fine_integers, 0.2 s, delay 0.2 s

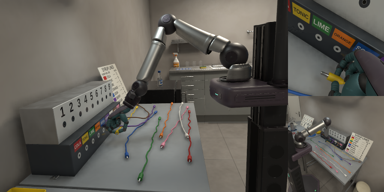R 596 54 45, -1 28 -96, 100 3 0, 2, tips 18 34 106, 19 58 108, 6 45 63, -10 42 56, -22 41 51. Base. Camera 397 965 416, 7 -97 -21, -100 -5 -7
59599,5435,4547,-20352,-21008,-2912,249,1752,3390,10598,1932,5782,10800,629,4497,6277,-1005,4226,5619,-2174,4133,5103,0,0,0

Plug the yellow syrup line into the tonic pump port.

59588,8167,6517,-23321,-17823,-3722,0,1957,5057,9612,2196,4051,9687,631,4529,6235,-1006,4313,5579,-2112,4076,5138,20,-5,-2
